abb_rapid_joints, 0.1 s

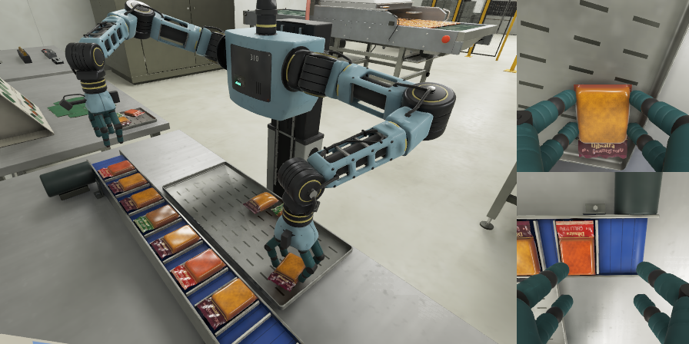R joints 116 30 -120 86 114 -77 136, 526 -151 1013, 0 0 -100, 1 -100 0, 63, tips 19 -40 131, 19 40 131, -19 40 131, -19 -39 131. L joints 107 97 -124 114 81 -76 -57, 354 448 872, -1 0 -100, -25 97 1, 48, tips 19 32 131, 19 -32 131, -19 -32 131, -19 32 131. Torso joints 704. Base. Camera 695 732 1388, -54 -65 -54, -77 64 1
T_ROB_R: MoveAbsJ [116.3,30.2,-119.8,85.7,114.2,-77.0,136.3], vmax, fine, tool0;
T_ROB_R: g_MoveTo 63.5;
T_ROB_R: Set_thumb [18.6,-39.7,130.9];
T_ROB_R: Set_index [18.6,39.9,131.1];
T_ROB_R: Set_middle [-18.6,40.0,131.1];
T_ROB_R: Set_ring [-18.6,-39.5,131.2];
T_ROB_L: MoveAbsJ [107.3,97.0,-124.2,113.5,80.9,-75.6,-57.3], vmax, fine, tool0;
T_ROB_L: g_MoveTo 47.6;
T_ROB_L: Set_thumb [18.6,31.8,130.8];
T_ROB_L: Set_index [18.6,-32.1,131.0];
T_ROB_L: Set_middle [-18.6,-31.8,131.0];
T_ROB_L: Set_ring [-18.6,32.0,131.0];
Set_torso [704.5];
Set_base [0.0,0.0,0.0];

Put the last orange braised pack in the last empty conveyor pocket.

T_ROB_R: MoveAbsJ [116.3,30.3,-119.8,85.7,114.2,-77.0,136.3], vmax, fine, tool0;
T_ROB_R: g_MoveTo 64.0;
T_ROB_R: Set_thumb [18.6,-40.2,130.9];
T_ROB_R: Set_index [18.6,40.8,131.1];
T_ROB_R: Set_middle [-18.6,40.8,131.1];
T_ROB_R: Set_ring [-18.6,-40.5,131.1];
T_ROB_L: MoveAbsJ [110.5,97.2,-117.6,112.7,84.7,-84.6,-61.3], vmax, fine, tool0;
T_ROB_L: g_MoveTo 32.6;
T_ROB_L: Set_thumb [18.6,21.9,128.9];
T_ROB_L: Set_index [18.6,-15.4,127.2];
T_ROB_L: Set_middle [-18.6,-15.1,127.1];
T_ROB_L: Set_ring [-18.6,15.2,127.1];
Set_base [0.1,0.0,0.0];
